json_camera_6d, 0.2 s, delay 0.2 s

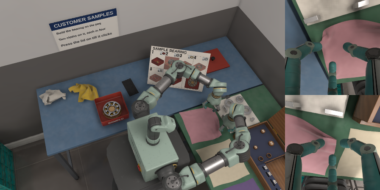R 541 218 1615, -1 54 84, 0 84 -54, 37, tips 0 -27 147, 23 13 147, -22 13 146. L 472 81 1711, -1 54 84, 57 69 -44, 50, tips 0 33 146, 29 -16 147, -29 -16 147. Base. Camera 1560, 1 -54 -84
{"right": {"position": [0.541, 0.218, 1.615], "rotation": [1.000, -0.001, 0.007, 0.004, 0.840, -0.543], "gripper": 0.037, "thumb": [0.000, -0.027, 0.147], "index": [0.023, 0.013, 0.147], "middle": [-0.022, 0.013, 0.146]}, "left": {"position": [0.472, 0.081, 1.711], "rotation": [0.818, -0.483, 0.313, 0.575, 0.692, -0.437], "gripper": 0.050, "thumb": [0.000, 0.033, 0.146], "index": [0.029, -0.016, 0.147], "middle": [-0.029, -0.016, 0.147]}, "base": [0.000, 0.000, 0.000]}

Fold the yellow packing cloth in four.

{"right": {"position": [0.541, 0.211, 1.605], "rotation": [1.000, 0.000, 0.007, 0.004, 0.839, -0.544], "gripper": 0.052, "thumb": [0.000, -0.034, 0.147], "index": [0.030, 0.017, 0.147], "middle": [-0.030, 0.017, 0.146]}, "left": {"position": [0.462, 0.072, 1.690], "rotation": [0.818, -0.481, 0.316, 0.576, 0.692, -0.436], "gripper": 0.051, "thumb": [0.000, 0.033, 0.146], "index": [0.028, -0.016, 0.147], "middle": [-0.029, -0.016, 0.147]}, "base": [0.000, 0.000, 0.000]}
